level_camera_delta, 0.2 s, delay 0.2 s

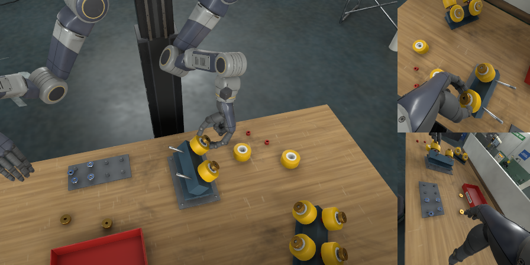R -516 717 505, 0 100 0, 86 0 -51, 96, tips 15 -12 123, 21 106 124, 4 106 125, -13 107 122, -28 104 102. L 24 742 609, -69 70 -19, -71 -61 34, 37, tips 15 -21 124, 24 -73 126, 6 -73 125, -10 -40 66, -22 -39 59. Base. Camera 870, 0 76 65, 100 0 0

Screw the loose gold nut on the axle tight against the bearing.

R501500501 L501501501501499500496t500497501i500504500m500502501r500500500l500500500 B500500500
